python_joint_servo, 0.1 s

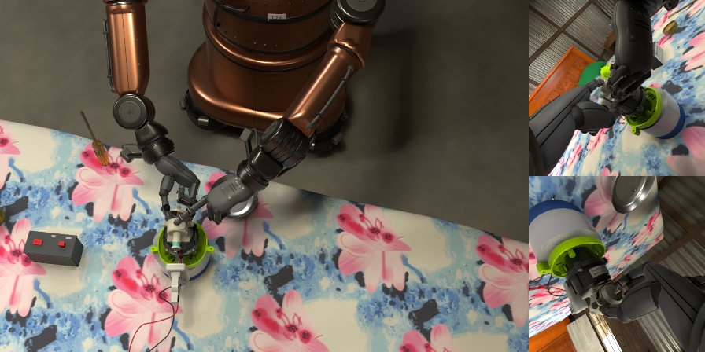R joints 7 89 15 40 52 27 147, 756 -4 174, 95 20 -24, -29 86 -43, 16, tips 13 20 104, 13 60 105, 5 37 56, -8 35 49. L joints 22 98 72 39 -69 31 -42, 732 59 157, 23 -17 -96, -71 64 -29, 5, tips 19 -60 89, 22 -121 81, 4 -34 54, -8 -32 49. Torso joints 11. Camera 1172 264 1273, -44 -11 -89, -25 97 1
right.servo_j([0.114, 1.550, 0.259, 0.691, 0.912, 0.468, 2.566])
right.gripper.move(0.016)
right.move_thumb(0.013, 0.020, 0.104)
right.move_index(0.013, 0.060, 0.105)
right.move_middle(0.005, 0.037, 0.056)
right.move_ring(-0.008, 0.035, 0.049)
left.servo_j([0.391, 1.706, 1.263, 0.673, -1.199, 0.546, -0.729])
left.gripper.move(0.005)
left.move_thumb(0.019, -0.060, 0.089)
left.move_index(0.022, -0.121, 0.081)
left.move_middle(0.004, -0.034, 0.054)
left.move_ring(-0.008, -0.032, 0.049)
torso.move(0.011)

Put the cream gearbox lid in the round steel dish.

right.servo_j([0.111, 1.555, 0.253, 0.678, 0.910, 0.474, 2.576])
right.gripper.move(0.014)
right.move_index(0.013, 0.059, 0.105)
right.move_middle(0.005, 0.037, 0.055)
left.servo_j([0.380, 1.711, 1.257, 0.649, -1.200, 0.562, -0.733])
left.gripper.move(0.000)
left.move_thumb(0.019, -0.059, 0.089)
left.move_index(0.022, -0.108, 0.093)
